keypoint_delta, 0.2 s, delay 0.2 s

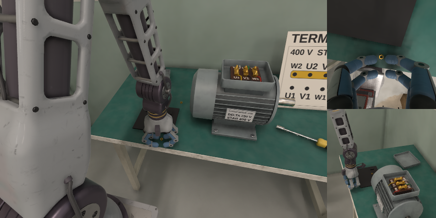R -47 526 385, 0 100 0, 100 0 -3, 15, tips 19 -16 131, 18 16 130, -18 16 130, -18 -16 131. Base. Camera 535, -5 68 73, 100 7 0

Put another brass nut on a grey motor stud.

R500509499495500502504500498t500500500i500500500m500500500r500500500 B500500500
